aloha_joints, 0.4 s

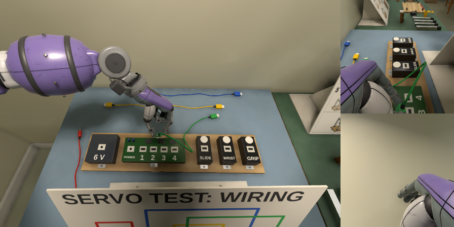R joints 83 41 29 95 67 -88 8, 504 -416 1408, 71 52 -48, 63 -15 76, 96, tips 15 -12 123, 21 106 124, 4 106 125, -13 107 122. L joints 96 42 -95 109 107 -57 -7, 326 33 922, -54 4 -84, -23 95 20, 6, tips 15 -32 124, 15 -60 126, 7 -44 64, -10 -42 57. Torso joints 467. Base. Head 0 59. Camera 137 0 1340, 52 0 -86, 0 -100 0
[1.668, 0.736, -1.666, 1.901, 1.868, -0.996, -0.123, 0.06, 0.015, -0.032, 0.124, 0.015, -0.060, 0.126, 0.007, -0.044, 0.064, -0.010, -0.042, 0.057, 1.454, 0.712, 0.503, 1.665, 1.163, -1.528, 0.138, 1.00, 0.015, -0.012, 0.123, 0.021, 0.106, 0.124, 0.004, 0.106, 0.125, -0.013, 0.107, 0.122, 0.467, 0.000, 0.000, 0.000, 0.001, 1.028]

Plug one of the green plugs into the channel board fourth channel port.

[1.523, 0.587, -1.581, 1.656, 2.114, -1.128, -0.445, 0.00, 0.016, -0.040, 0.122, 0.016, -0.052, 0.124, 0.007, -0.044, 0.064, -0.010, -0.042, 0.057, 1.454, 0.711, 0.504, 1.665, 1.164, -1.528, 0.138, 1.00, 0.015, -0.012, 0.123, 0.021, 0.106, 0.124, 0.004, 0.106, 0.125, -0.013, 0.107, 0.122, 0.467, 0.000, 0.000, 0.000, 0.001, 1.027]
